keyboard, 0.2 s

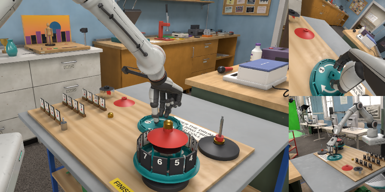R 73 404 880, 0 100 0, 50 0 87, 45, tips 21 33 177, 34 100 179, 9 99 178, -14 57 94, -30 55 85. Base. Camera 465, 1 34 94, 100 -2 0

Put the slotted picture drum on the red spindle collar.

> f1
